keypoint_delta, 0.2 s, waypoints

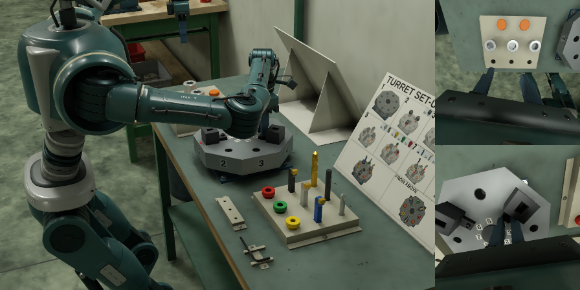R 100 691 1367, 0 100 0, 37 0 -93, 13. L -134 516 1723, 0 100 0, 12 0 -99, 54. Base. Camera 798, -2 47 88, 100 4 0

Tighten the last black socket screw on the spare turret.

R501499500484501490512501510 L500500500 B500500500
